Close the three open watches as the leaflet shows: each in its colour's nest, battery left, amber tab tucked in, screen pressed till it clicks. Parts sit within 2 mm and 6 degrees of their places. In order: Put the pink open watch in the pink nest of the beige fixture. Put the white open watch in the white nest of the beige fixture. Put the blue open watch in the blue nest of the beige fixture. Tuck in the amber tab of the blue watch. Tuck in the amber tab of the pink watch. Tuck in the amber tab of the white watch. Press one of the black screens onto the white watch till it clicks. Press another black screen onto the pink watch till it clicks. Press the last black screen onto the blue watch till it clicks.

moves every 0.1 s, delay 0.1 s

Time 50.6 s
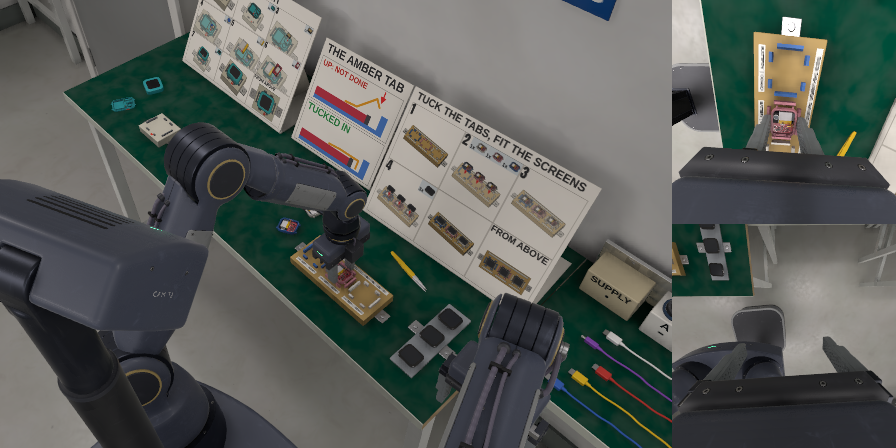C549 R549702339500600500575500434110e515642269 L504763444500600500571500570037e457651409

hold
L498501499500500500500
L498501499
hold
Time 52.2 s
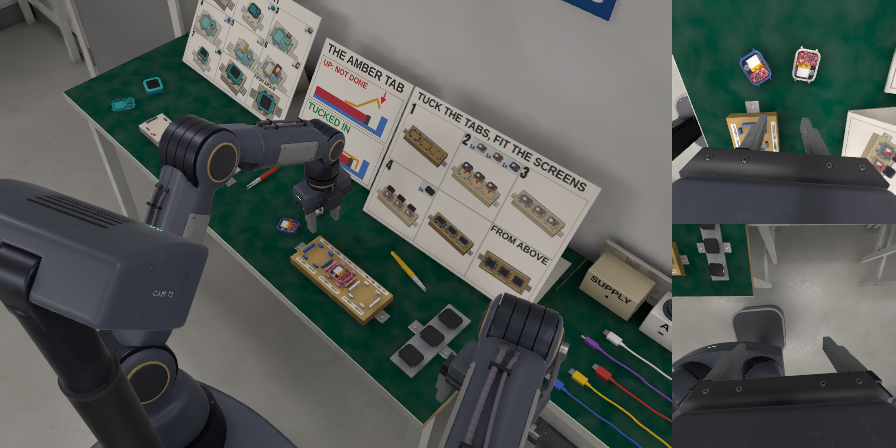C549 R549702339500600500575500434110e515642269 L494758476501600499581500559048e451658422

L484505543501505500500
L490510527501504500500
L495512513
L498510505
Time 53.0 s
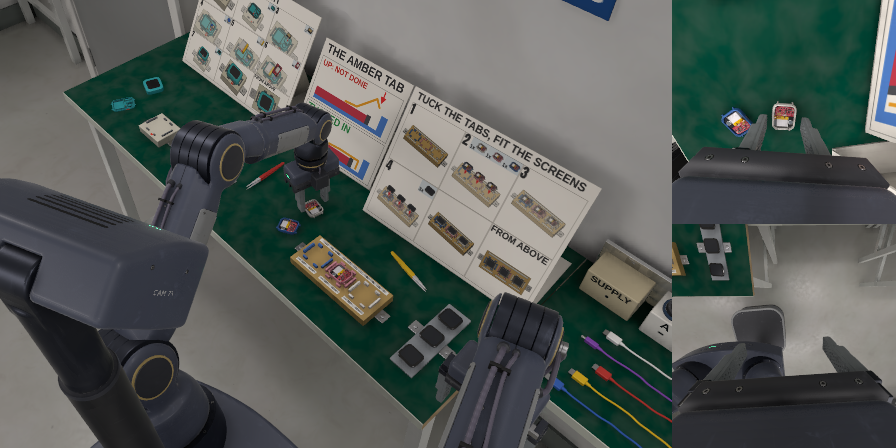C549 R549702339500600500575500434110e515642268 L488764492500600500585500553048e451670433

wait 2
L500503500
L500507501
L500509501500499500500
L500507500
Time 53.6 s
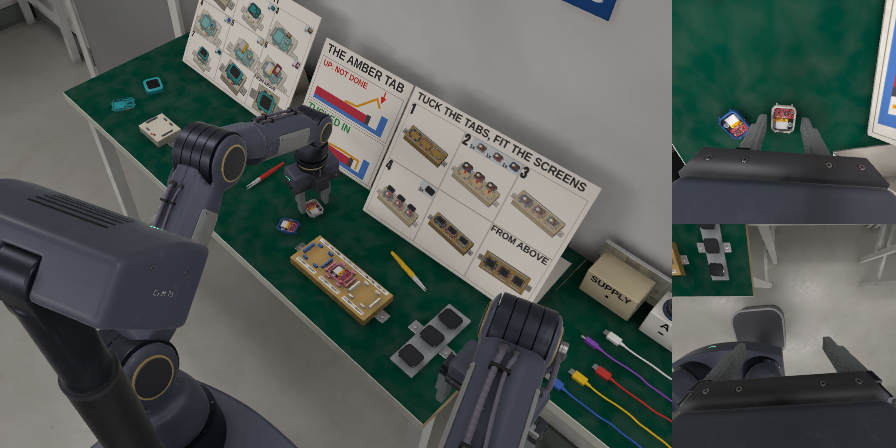C549 R549702339500600500575500434110e515642269 L488766493500600500585500553048e452671433

L499504499
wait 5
L500499499
hold
hold
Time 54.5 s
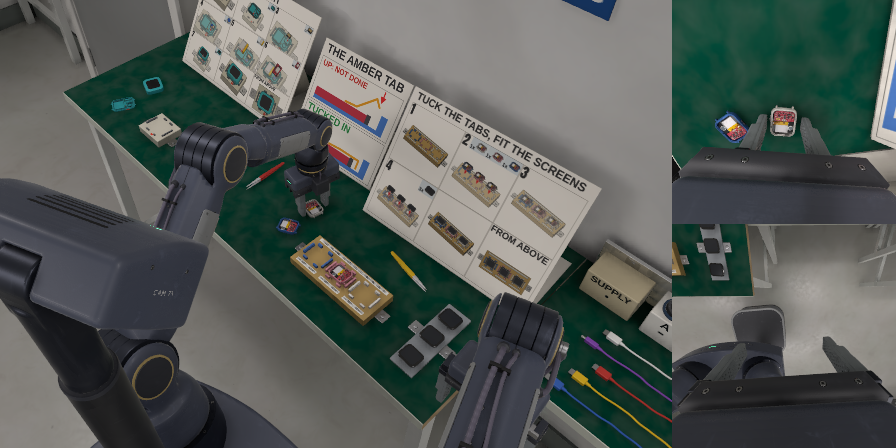C549 R549702339500600500575500434110e515642269 L488768493500600500584500554048e452672434

hold
L500499499500500500482
hold
hold
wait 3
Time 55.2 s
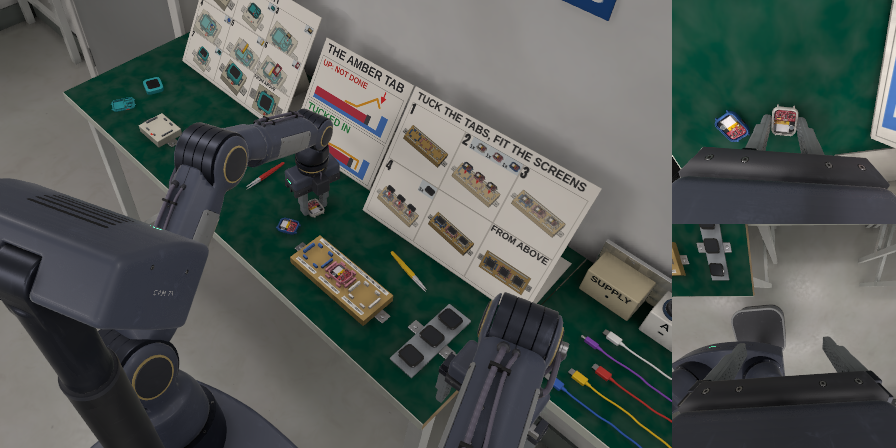C549 R549702339500600500575500434110e515642269 L489768493500600500584500554037e452672434

L499497500
L499493500
L500484498500502500504
L502473495500506500500
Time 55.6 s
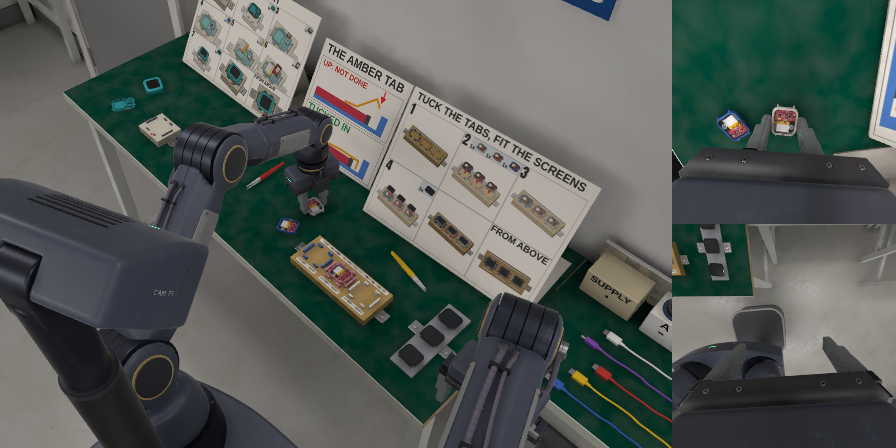C549 R549702339500600500575500434110e515642269 L488766493500600500585500553037e452671434

L504472488500515500500
L509480479500528500500
L513489471500539500500
L514495467500545500500
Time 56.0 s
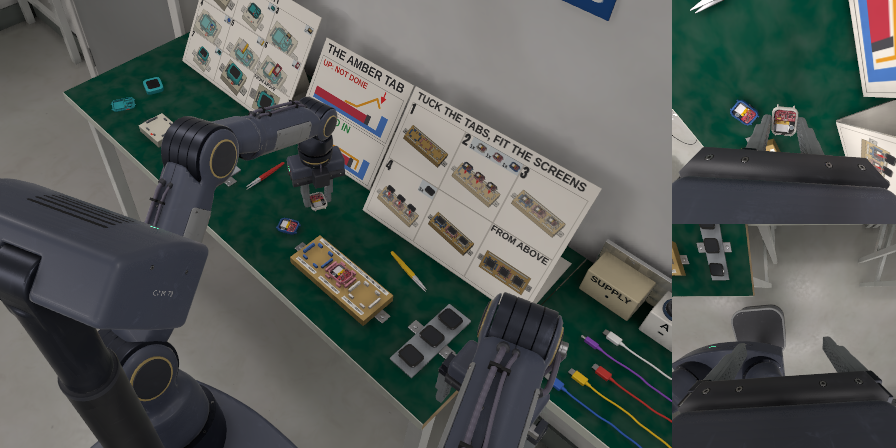C549 R549702339500600500575500434110e515642269 L491756486500600500597500524037e450665430

L514498465500546500500
L514499465500546500500
L515499465500548500500
L515499466500547501500
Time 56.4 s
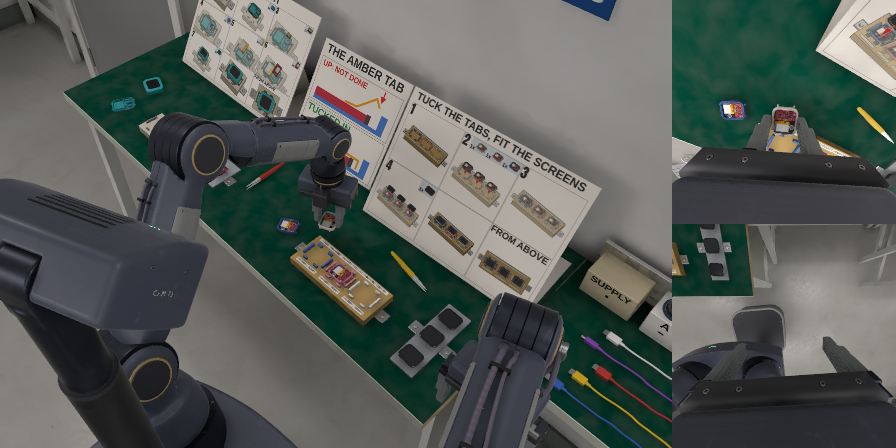C549 R549702339500600500575500434110e515642269 L498756471500600500589500454037e447659425

L515500465500547500500
L515500465499547500500
L515499465499547500500
L515499465500548500500e499500501
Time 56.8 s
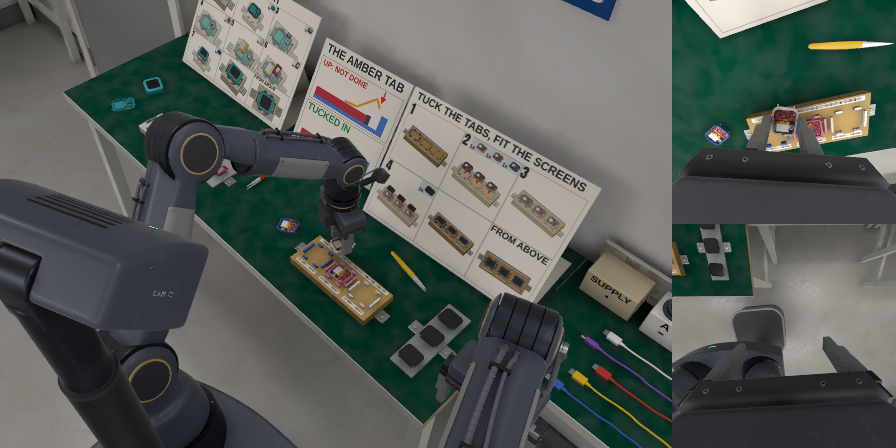C549 R549702339500600500575500434110e515642269 L505756456500600499536499407037e446657424

L515499465500548500500
L514500465500547500500
L514500466500545500500
L513501468500542500500
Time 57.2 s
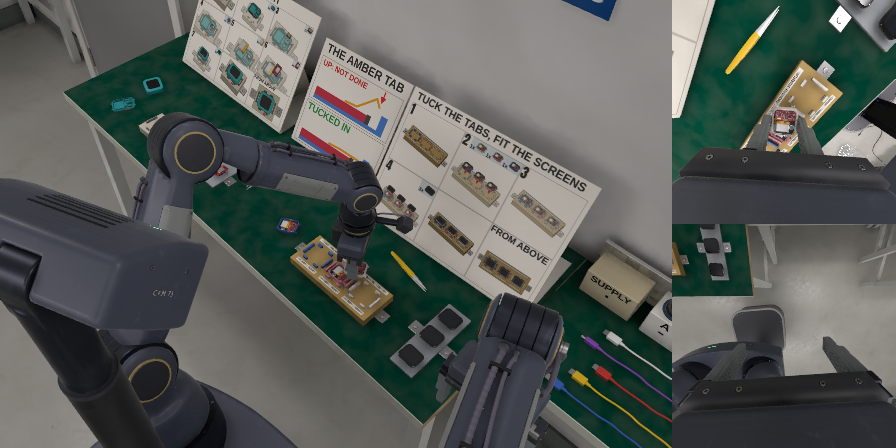C549 R549702339500600500575500434110e515642269 L511756440500600500465500406037e446657423

L510503476500533500500
L506505486500520500500
L502506494499509500500
L500504497
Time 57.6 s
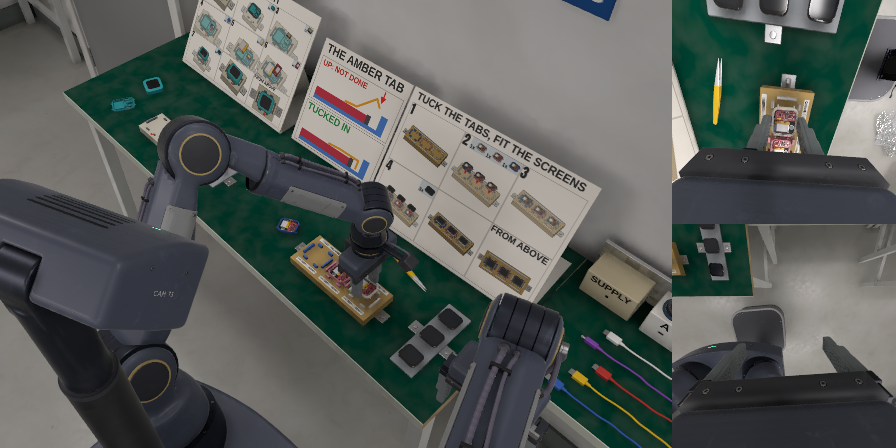C549 R549702339500600500575500434110e515642269 L516758432499600500429499429037e449659424

L499502499500500499500
hold
hold
hold
